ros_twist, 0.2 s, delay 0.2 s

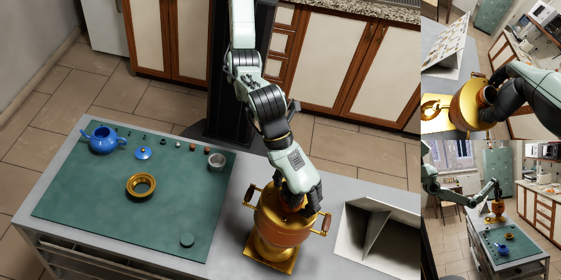R 726 358 284, 1 -1 -100, 52 85 0, 74, tips 19 9 149, 31 102 150, 8 102 150, -13 48 80. Base. Camera 1274 298 1093, -61 -18 -77, -33 94 4

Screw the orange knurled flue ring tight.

twist: {linear: {x: 0.000, y: -0.002, z: 0.004}, angular: {x: 0.01, y: -0.03, z: 0.79}}
gripper: {position: 0.074}
thumb: {thumb_x: 0.000, thumb_y: 0.000, thumb_z: 0.000}
index: {index_x: 0.000, index_y: 0.000, index_z: 0.000}
middle: {middle_x: 0.000, middle_y: 0.000, middle_z: 0.000}
ring: {ring_x: 0.000, ring_y: 0.000, ring_z: 0.000}
cmd_vel: {linear: {x: 0.000, y: 0.000}, angular: {z: 0.00}}
